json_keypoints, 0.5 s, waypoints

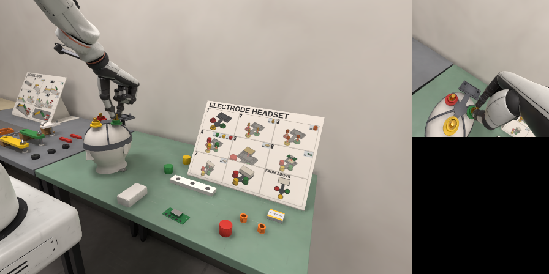R 551 187 989, 2 9 -100, 100 0 2, 0, tips 21 51 177, 23 79 179, 9 64 89, -15 61 79, -31 60 72. Base. Camera -18 -454 1210, 84 41 -36, 45 -89 4
{"arm": {"points": [548.8, 175.4, 1108.4, 541.3, 186.5, 988.7, 561.3, 186.6, 989.1], "thumb": [21.3, 50.8, 176.6], "index": [22.8, 78.7, 178.8], "middle": [9.2, 64.2, 88.8], "ring": [-14.7, 61.2, 79.2], "little": [-31.3, 60.0, 72.0]}, "base": [0.0, 0.0, 0.000]}

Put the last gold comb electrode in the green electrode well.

{"arm": {"points": [548.5, 190.5, 1104.9, 541.2, 191.0, 984.7, 561.4, 191.0, 985.2], "thumb": [22.0, 58.2, 174.5], "index": [23.8, 71.3, 175.8], "middle": [9.1, 63.7, 88.8], "ring": [-14.6, 61.1, 79.3], "little": [-30.4, 59.5, 72.4]}}
